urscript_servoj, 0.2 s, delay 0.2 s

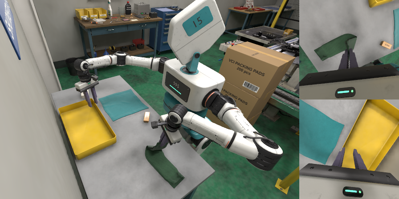R joints 91 44 -79 69 -85 101 -85, 548 -301 943, -5 13 -99, 93 37 0, 34. L joints 113 61 -100 129 -70 78 59, 341 173 950, 1 -23 -97, -14 -96 23, 5. Torso joints 304. Base. Camera 702 557 1636, -44 -65 -62, -85 53 6
servoj([1.5954, 0.7657, -1.3725, 1.2073, -1.4869, 1.7673, -1.4819]) # right
rq_move(186) # right
servoj([1.9797, 1.0571, -1.7513, 2.2508, -1.2212, 1.3677, 1.0303]) # left
rq_move(245) # left
set_torso([0.304])
set_base([0.000, 0.000, 0.0000])

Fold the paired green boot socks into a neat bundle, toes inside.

servoj([1.5918, 0.7668, -1.3736, 1.2091, -1.4887, 1.7633, -1.4820]) # right
servoj([1.8820, 1.2951, -1.8595, 2.2486, -1.3408, 1.2447, 1.0172]) # left
rq_move(246) # left
set_torso([0.306])
set_base([0.000, 0.000, 0.0002])
